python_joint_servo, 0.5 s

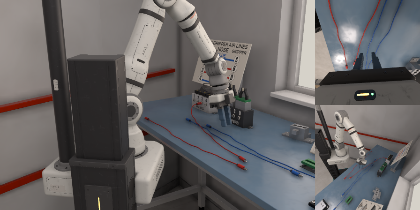R joints 49 18 126 -25 35 95, 299 -352 95, -13 -21 -97, 83 -55 1, 24. Torso joints 498. Base. Camera -984 -329 539, 94 19 -28, 19 -98 -2
arm.servo_j([0.848, 0.308, 2.201, -0.433, 0.603, 1.663])
arm.gripper.move(0.024)
torso.move(0.498)
base.move(0.000, 0.000, 0.000)

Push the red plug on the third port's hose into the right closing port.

arm.servo_j([1.150, 0.349, 2.221, -0.476, 0.580, 1.789])
